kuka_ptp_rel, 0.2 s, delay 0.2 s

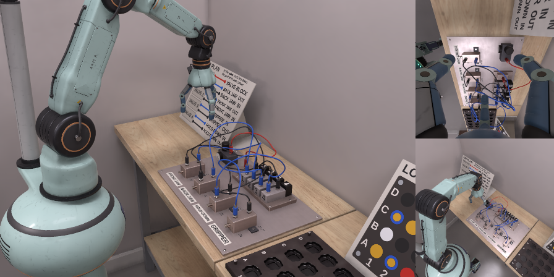R joints -8 19 101 -1 56 47, 479 64 226, 0 0 -100, 77 -63 0, 115, tips 0 -67 147, 57 33 148, -56 33 148. Torso joints 318. Camera -279 -1015 755, 53 73 -44, 81 -59 -2

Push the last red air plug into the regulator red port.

PTP_REL {A1 -0.45, A2 -2.01, A3 0.53, A4 -0.03, A5 1.50, A6 0.45}
GRIP(142.1)
SET_thumb({thumb_x 0.0, thumb_y -1.0, thumb_z -0.5})
